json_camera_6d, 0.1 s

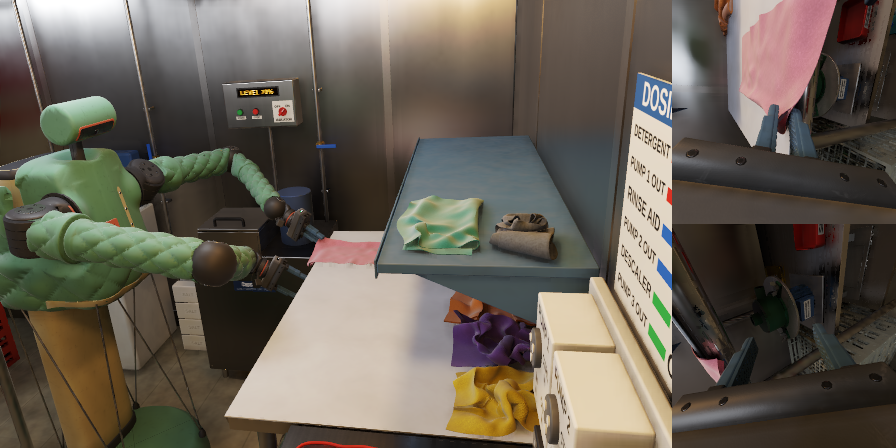R -129 214 1889, 88 46 10, -46 82 34, 70. L -58 54 1971, 80 54 -28, -33 77 54, 15. Base. Camera 1646, -8 -94 -34
{"right": {"position": [-0.129, 0.214, 1.889], "rotation": [-0.077, 0.350, -0.933, -0.464, 0.816, 0.345], "gripper": 0.070}, "left": {"position": [-0.058, 0.054, 1.971], "rotation": [-0.503, 0.335, -0.797, -0.335, 0.774, 0.537], "gripper": 0.015}, "base": [0.000, 0.000, 0.000]}

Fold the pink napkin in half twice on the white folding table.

{"right": {"position": [-0.129, 0.214, 1.889], "rotation": [-0.077, 0.350, -0.933, -0.464, 0.816, 0.344], "gripper": 0.070}, "left": {"position": [-0.060, 0.060, 1.975], "rotation": [-0.503, 0.334, -0.797, -0.336, 0.774, 0.536], "gripper": 0.008}, "base": [0.000, 0.000, 0.000]}
